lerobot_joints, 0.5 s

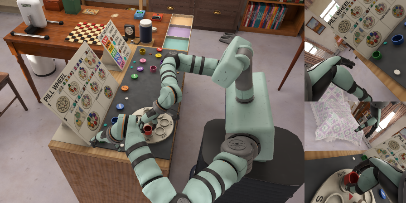R joints 107 29 -65 109 92 -107 108, 474 104 62, 0 0 -100, 89 46 0, 30, tips 13 18 104, 18 60 105, 3 62 105. L joints 96 83 -58 108 102 -89 75, 599 262 115, 0 0 -100, -100 5 0, 81, tips 13 10 103, 18 -89 104, 3 -89 105. Torso joints 114. Camera 325 713 881, 15 -68 -72, -98 -22 1
{"right_j1.pos": 107.2, "right_j2.pos": 28.5, "right_j3.pos": -64.7, "right_j4.pos": 109.5, "right_j5.pos": 92.3, "right_j6.pos": -107.0, "right_j7.pos": 108.4, "right_grip.pos": 38, "right_thumb_x.pos": 12.8, "right_thumb_y.pos": 18.0, "right_thumb_z.pos": 104.4, "right_index_x.pos": 17.7, "right_index_y.pos": 60.4, "right_index_z.pos": 105.1, "right_middle_x.pos": 3.4, "right_middle_y.pos": 61.7, "right_middle_z.pos": 105.0, "left_j1.pos": 96.2, "left_j2.pos": 82.6, "left_j3.pos": -58.0, "left_j4.pos": 108.5, "left_j5.pos": 102.1, "left_j6.pos": -89.0, "left_j7.pos": 75.3, "left_grip.pos": 100, "left_thumb_x.pos": 12.8, "left_thumb_y.pos": 10.3, "left_thumb_z.pos": 103.3, "left_index_x.pos": 17.8, "left_index_y.pos": -89.0, "left_index_z.pos": 104.3, "left_middle_x.pos": 3.4, "left_middle_y.pos": -89.5, "left_middle_z.pos": 105.3, "t1.pos": 113.6}

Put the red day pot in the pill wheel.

{"right_j1.pos": 106.6, "right_j2.pos": 28.4, "right_j3.pos": -64.9, "right_j4.pos": 109.4, "right_j5.pos": 91.8, "right_j6.pos": -106.6, "right_j7.pos": 107.7, "right_grip.pos": 19, "right_thumb_x.pos": 13.8, "right_thumb_y.pos": 34.5, "right_thumb_z.pos": 100.4, "right_index_x.pos": 17.3, "right_index_y.pos": 49.9, "right_index_z.pos": 103.1, "right_middle_x.pos": 3.5, "right_middle_y.pos": 55.9, "right_middle_z.pos": 103.2, "left_j1.pos": 96.1, "left_j2.pos": 82.6, "left_j3.pos": -58.0, "left_j4.pos": 108.5, "left_j5.pos": 102.1, "left_j6.pos": -88.9, "left_j7.pos": 75.3, "left_grip.pos": 100, "left_thumb_x.pos": 12.7, "left_thumb_y.pos": 10.3, "left_thumb_z.pos": 103.3, "left_index_x.pos": 17.8, "left_index_y.pos": -89.0, "left_index_z.pos": 104.3, "left_middle_x.pos": 3.5, "left_middle_y.pos": -89.5, "left_middle_z.pos": 105.3, "t1.pos": 113.6}
